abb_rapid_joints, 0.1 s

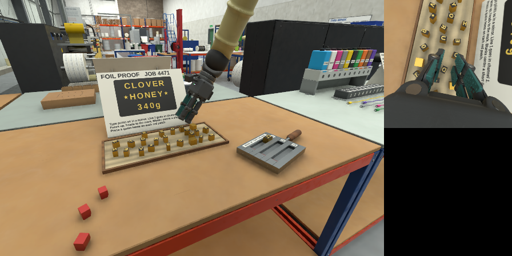R joints 132 18 -3 103 45 -35 53, 757 -266 953, 16 52 -84, 95 -30 -1, 27. Torso joints 705. Base. Camera 225 105 1210, 72 -55 -43, -61 -80 0
MoveAbsJ [131.6,17.7,-3.4,103.1,45.1,-34.8,52.9], vmax, fine, tool0;
g_MoveTo 27.2;
Set_torso [705.1];
Set_base [0.0,0.0,0.0];

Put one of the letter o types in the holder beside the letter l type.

MoveAbsJ [129.6,16.0,-1.2,100.8,47.6,-32.4,55.1], vmax, fine, tool0;
g_MoveTo 26.7;
Set_base [0.1,0.0,0.0];
